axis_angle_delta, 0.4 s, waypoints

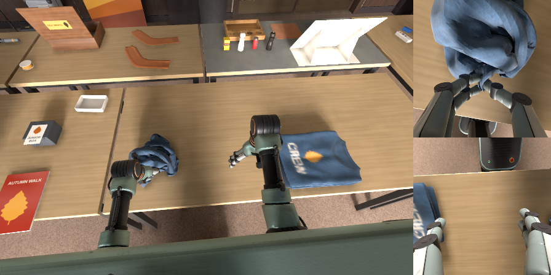R 437 -204 968, 0 0 -100, 0 100 0, 126, tips 0 -75 146, 12 74 147, -12 74 147. L 452 210 871, 30 -6 -95, 22 -97 13, 2, tips 0 10 143, 12 -10 145, -12 -9 144. Base. Head -5 58. Camera 123 -6 1663, 53 -5 -84, -9 -100 0

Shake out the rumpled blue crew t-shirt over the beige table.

right position: 0.0 0.0 0.0; rotation: -0.88 -0.48 -0.01 0.1
left position: 2.5 -0.5 7.0; rotation: 0.00 -0.85 -0.53 9.9; gripper: 0.0; thumb: 0.0 -0.6 -0.3; index: 0.0 0.5 -0.3; middle: 0.0 0.5 -0.2
base: 0.0 0.0 0.0
